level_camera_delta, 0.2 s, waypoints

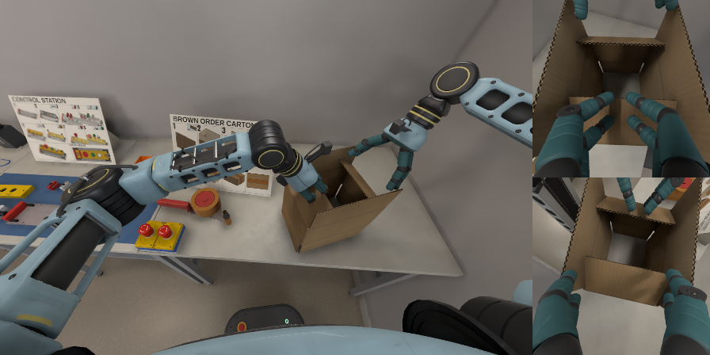R 289 352 329, -40 89 -19, -46 -2 89, 112, tips 19 -66 131, 19 66 131, -19 68 131, -19 -67 131. L 132 384 288, 59 79 17, 28 0 -96, 14, tips 18 14 131, 19 -17 131, -19 -17 132, -19 17 131. Base. Head -6 50. Camera 1486, 0 77 64, 100 0 0

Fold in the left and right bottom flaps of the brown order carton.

R488475488507477492500t500500500i500500500m500499500r500501500 L493472503500494498493t500497500i500505500m500505500r500495500 B500500500
